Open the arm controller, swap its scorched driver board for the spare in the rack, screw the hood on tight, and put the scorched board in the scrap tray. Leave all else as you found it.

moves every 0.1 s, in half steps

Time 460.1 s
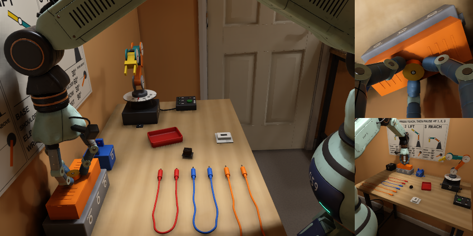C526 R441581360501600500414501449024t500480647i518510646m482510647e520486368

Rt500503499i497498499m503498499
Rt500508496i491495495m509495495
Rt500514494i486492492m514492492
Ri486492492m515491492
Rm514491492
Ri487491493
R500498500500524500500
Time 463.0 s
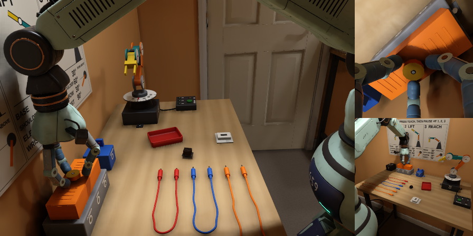C526 R441581360501600500405501470034t500475646i522512647m478512646e520486368

R500500500500468500500
hold
Rt500501500i499499500
Rt500505500i495498500m504498500
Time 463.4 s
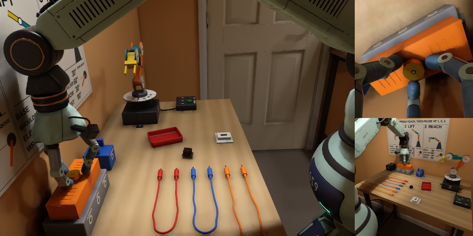C526 R441581360501600500414501449033t500475646i522512647m478512646e520486367

hold
Rt500505500i495498500
Rt500501500i496497500m504498500
Rt500499500i499499500
Rt500504499i495497498m503498499
Rt500508496i491495495m507496496
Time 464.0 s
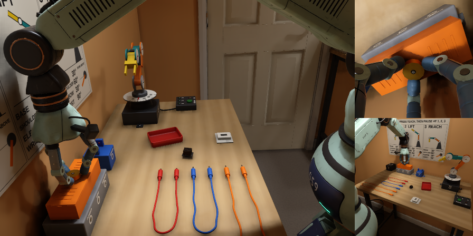C526 R441581360501600500414501449024t500479647i517510647m483510646e520486367

Rt500508497i492496496m505497497
R498500500t500508497i491495496m507496497
Rt500508497i490494495m508495496
R498500500500526500500t500510496i488493494m510494495
R500500500500564500500t500511495i487492493m512494494
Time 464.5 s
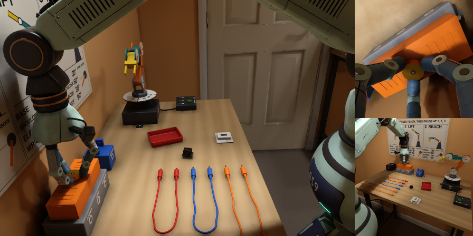C526 R441582360501600500407501462022t500480646i516509646m484509646e520486367

R500500500500586500500t500513494i485492492m513493493
R500500500500594500500i484492491m513492492
R500500500500596500500
R500498500500596500500m513491493
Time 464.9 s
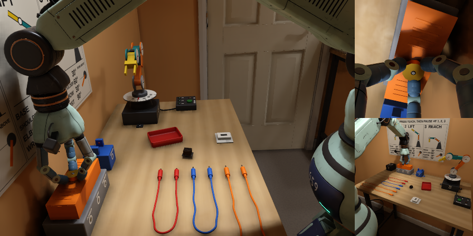C526 R441582360501600499405501532021t500481646i516509646m484510645e520486368

R500498500500568500500
R500498500500530500500
Rt500510495i487494493m511492494
Rt500508497i489495495m509494496
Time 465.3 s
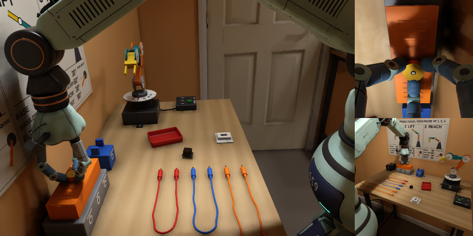C526 R441582360501600499415502552021t500481646i516509646m484509646e520486368

Ri490496495m508494496
Rt500504499i495498498m504497498
Rt500500499i500499500m501500500
R500500500t500498500i502501500m498501500
Rt500496500i503502500m497502500
Rt500497500
Ri503502500
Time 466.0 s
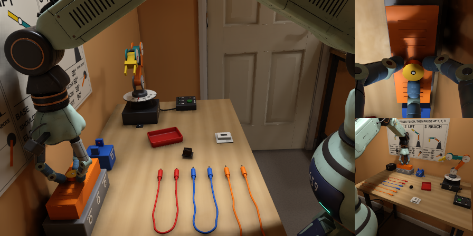C526 R441582360501600499414501552028t500477646i518511646m481511646e520486368

Rt500499500i503501500m498501500
Rt500499500i502501500
Rt500499500
Rt500499500i501501500
R500500500500476500500
R500500500500438500500
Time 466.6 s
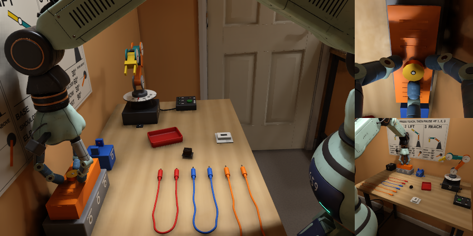C526 R441582360501600499413501549033t500475646i522512646m479512646e520486368

R500500500500414500500
R500500500500408502500
R500500500500404502500
R500500500500406500500
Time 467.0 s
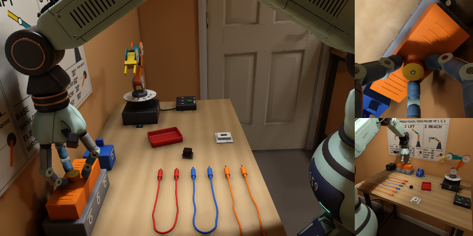C526 R441582360501600500401501488034t500475646i522513646m479512646e521485368

R500500500502430500500
R498500500502468500500
hold
Rt500501500i499499500
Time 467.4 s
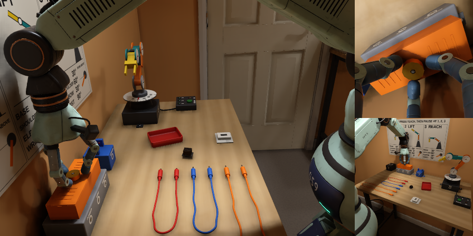C526 R441582360500600501414501449034t500475646i522513646m479512646e520486367

Rt500504500i496498500m503498500
R502500500
Rt500504500i496498500
Rt500504500i496497500m503498500
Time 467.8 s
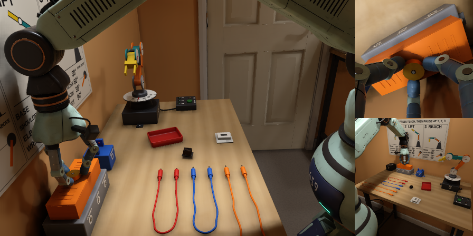C526 R441582360500600501414501449027t500479646i518511647m481511646e521485367

Rt500502500i496498500m503498500
Rt500499500m503498501
Rt500504498i495497497m504498498
Rt500510496i490494494m510495495
R500500500500524500500t500514494i484491491m515492491
R500500500500564500500
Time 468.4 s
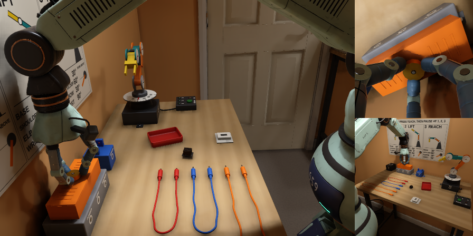C526 R441582360501600501410501456022t500481646i516509646m484509646e521485367

R500500500498588500500
R498500500498594500500
R498500500500594500500
R498498498500594500500i486491492m513493493
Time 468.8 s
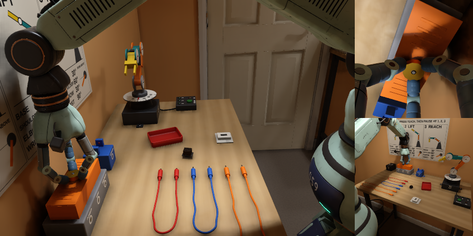C526 R441582360501600500401501514021t500481646i516509646m484509645e520486368

R498498498500570500500t500506498i493496497m506497497
R498498500500530500500t500499500i501500500m501500500
Rt500498500i502501500m498501500
Rt500496500i504502500m497502500
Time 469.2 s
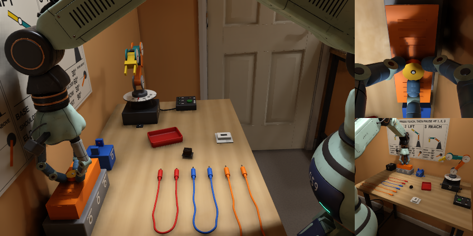C526 R441582360501600499415501552025t500479647i517510646m482510646e520486368

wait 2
Rt500499500i502501500m499501500
Rt500499500i502501500m499501500
Rt500499500m498501500
Rt500499500
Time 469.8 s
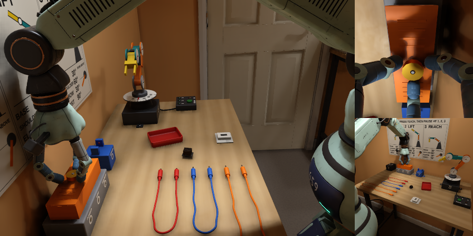C526 R441581360501600499414501552032t500475647i521512646m479512646e520486368

R500502498500476500500m499501501
R500502500500438500500
R500500500500414500500
R500500500500406500500
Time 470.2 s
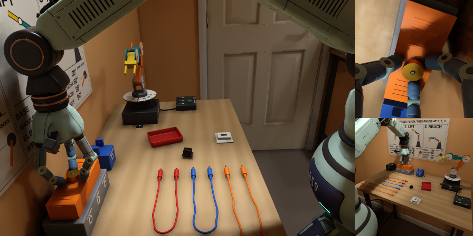C526 R441582360501600500401501515034t500475647i522512646m478513647e520486368

R500500500500404500500
R500500500500406500500
R500500500500430500500
R500500500500470500500
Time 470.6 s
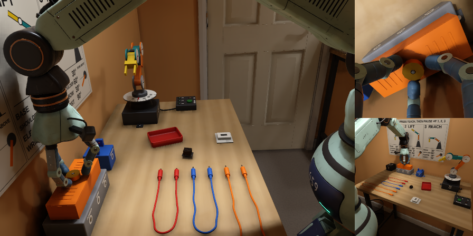C526 R441582360501600500413501452034t500475647i522512646m478513647e520486367

hold
Rt500501500i499500500m502499500
Rt500505500i496498500m505497500
hold
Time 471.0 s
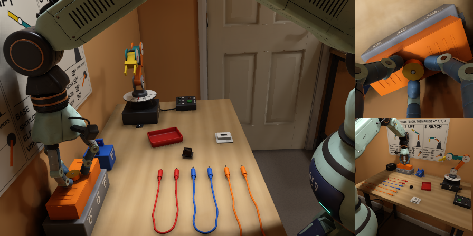C526 R441582360501600500414501449029t500478647i520512646m481511647e520486367

Rt500505500i496498500m505497500
Rt500502500i496498500m504498500
Rt500503499i497498499m504498498
Rt500508496i491495495m510494494
Rt500513494i486491492m515491491
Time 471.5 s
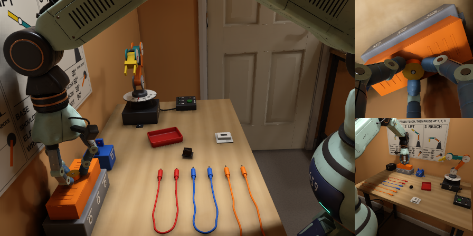C526 R441582360501600500414501449022t500480647i517510646m484509646e520486367

Rt500513494i486491492m515491491
R500498500
Rm514491492
R500498500500524500500
R500498500500564500500
R500498500500586500500
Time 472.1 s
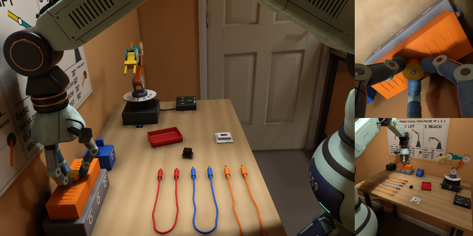C526 R441582360501600500405501470021t500481646i516509646m485509646e520486368

R500498500500594500500
R500498500500594500500
R500498498500596500500
R500498498500572500500
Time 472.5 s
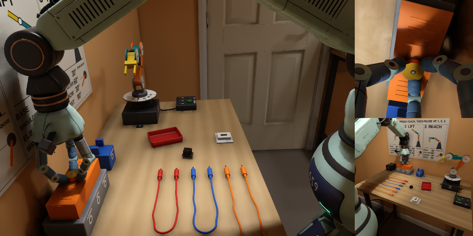C526 R441582360501600499408502540021t500481646i516509646m485509646e520486368

R500498498500532502500m513490492
hold
hold
Rt500509496i491494495m509493495
Rt500503499i497498499m503498499
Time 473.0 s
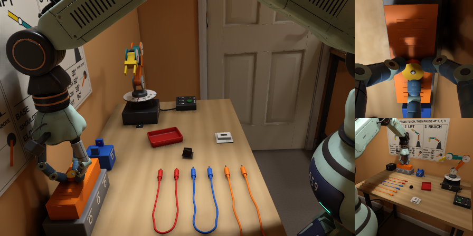C526 R441582360500600499415501553022t500480646i516510646m484510646e521485368

Rt500499500i501501500m499501500
Rt500497500i503502500m498502500
Rt500496500i504502500m497502500
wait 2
Rt500499500m498501500
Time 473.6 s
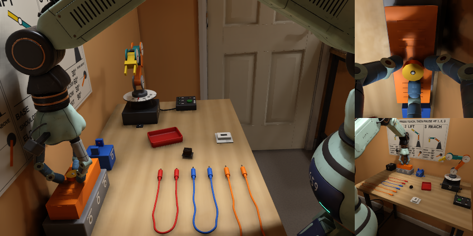C526 R441582360500600499415501552031t500476646i520512646m481512647e521485368

Rt500499500i501501500m498501500
Ri501501500
R500500500500490498500i501501500m498500500
R500500500500456500500
R500500500500422500500
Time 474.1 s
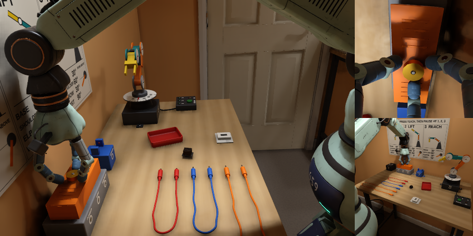C526 R441582360501600499408501539034t500475647i521513646m478513647e520486368

R500500500502410500500
R500500500500406500500
R500500500500404500500
R500500502500414500500
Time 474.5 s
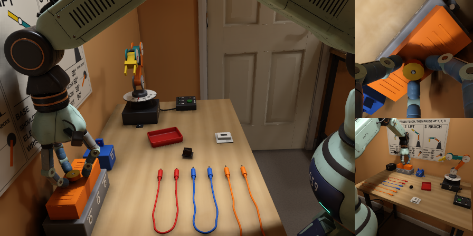C526 R441582360501600500405501470034t500475647i521513646m478513647e520486368

R500500500500450500500
hold
R500500500500498500500
Rt500505500i497498500m504498500
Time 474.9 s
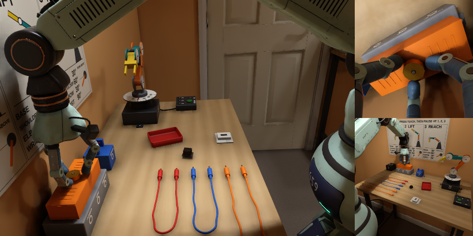C526 R441582360501600500414501449034t500475647i521513646m478513647e520486368

hold
Rt500505500m504498500
Ri497498500m504498500
Rt500499500i497498501m504498500
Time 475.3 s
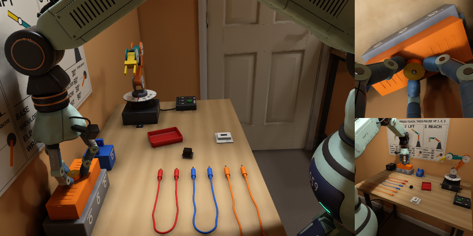C526 R441582360501600500414501449026t500479647i519511646m482511647e521486368

Rt500499500
Rt500505498i497498498m504498498
Rt500510496i491495494m510494494
Rt500514494i485491491m515491491
Rt500512495i487493493m513492493
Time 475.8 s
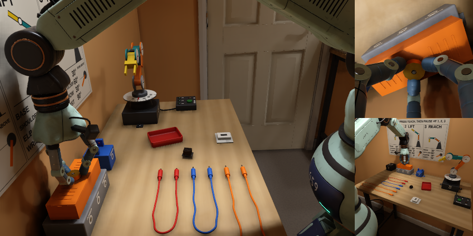C526 R441582360501600500414501449022t500480646i517510646m484509646e520486368

Rt500509497i490494496m510494495
hold
R498498500500508500500
R498500498500544500500t500509496i490495495
R500500498500578500500
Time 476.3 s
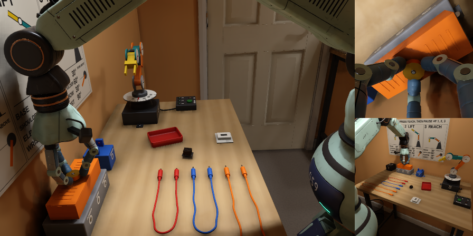C526 R441582360501600500407501463022t500480647i517509646m485509646e520486368

R500500500500592500500t500510495i488496494m511493494
R498500500500596500500t500511495i487495494m513492493
R498498500500594500500t500512495i486494493m515491492
R498498500500586500500t500509496i489496495m511494494
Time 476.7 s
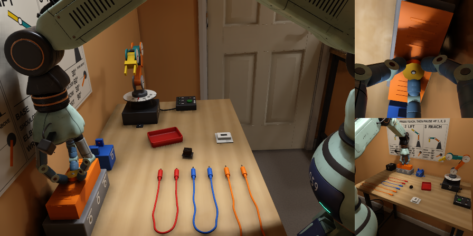C526 R441582360501600500408501539021t500481646i517509646m484509646e520486368

R498500500500550500500t500503499i497499499m503498499
R498500500500516502500t500499500i501501500m499501500
Rt500496500i503502500m497502500
Rt500496500i504502500m497502500
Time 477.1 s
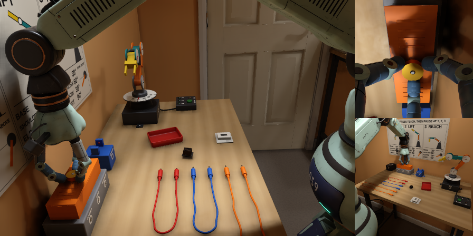C526 R441582360501600499415501552025t500478647i518510646m482510646e520486368

R500500500
Ri502501500m497502500
Rt500499500i501501500
Ri501501500m498501500
Rt500499500
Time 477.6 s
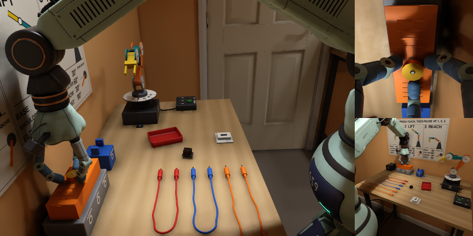C526 R441582360500600499415501552033t500475647i521512646m479513646e520486368

R500500500500492500500
R500500500500456500500i501501501
R500500500500422500500
R500500500500408500500
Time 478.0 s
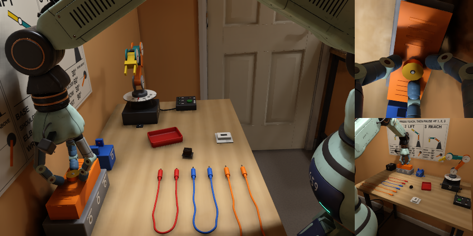C526 R441582360501600499405501531034t500475647i522512646m478513646e520486368

R500500500500406500500
R500500498502404500500
R500500498502414500500
R500500500500450500500
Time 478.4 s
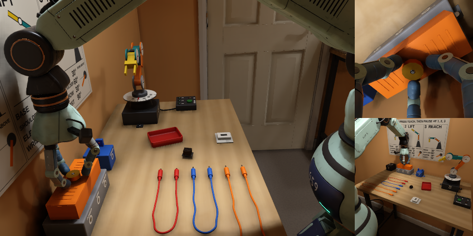C526 R441582360500600500407501462035t500475647i523513647m478513646e521486367

hold
hold
Rt500505500i495497500m504498500
hold
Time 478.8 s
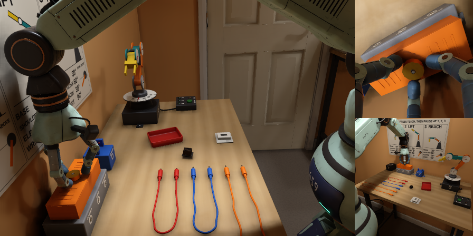C526 R441582360501600500414501449033t500476647i522512647m479512646e521486367

Rt500505500i495497500m504498500
Rt500501500i495497500m504497500
Rt500502499i497499499m501499499
Rt500506497i493496496m506496497
R500500500t500510496i489494494m510494495
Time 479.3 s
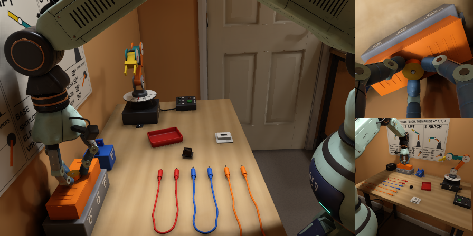C526 R441582360501600500414501449023t500479646i516509646m483510646e521486367

Rt500510496i489494494m511494495
Ri489494494
hold
R500498500500508500500i489493494
R500498500500544500500
R500498498500578500500
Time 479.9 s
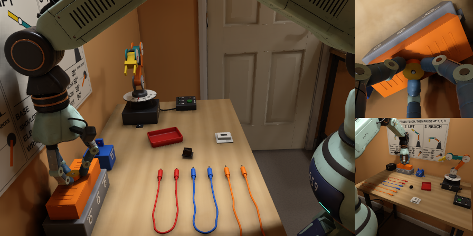C526 R441582360501600500411501455022t500480646i516509646m484509646e520486368

R500498498500592500500t500510496m510494495
R502498500500594500500t500511495i487493493m512493494
R502498500500594500500t500512494i486492492m514492492
R500498498500588500500i485491491
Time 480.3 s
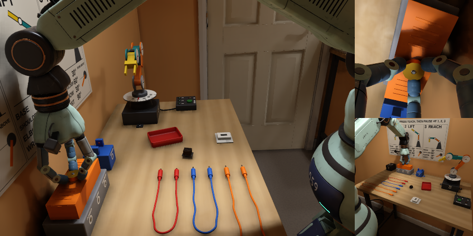C526 R441582360501600500403501523021t500481646i516509646m484510646e521485368

R500498498500550500500t500512495
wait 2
Rt500511495i486491492
Rt500505498i493496497m507496497
Rt500499500i501500500m499500500
R500498500t500498500i502501500m498501500
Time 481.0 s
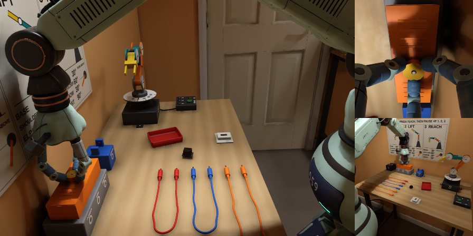C526 R441582360501600500415501552024t500480646i517510647m482510646e521485368

Rt500496500i504502500m497502500
hold
Rm498501500
Rt500499500i502501500
Rt500499500i502501500m498501500
Rt500499500
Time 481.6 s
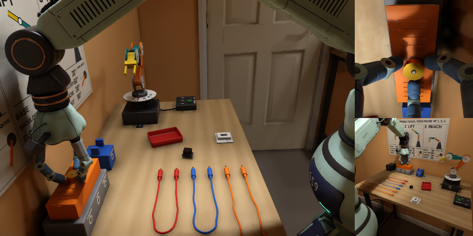C526 R441581360501600500415501552031t500476646i520512646m480512646e521485368

Rt500499500
R498500500500476500500
R498500500500436500500t500499500
R500500500500414500500
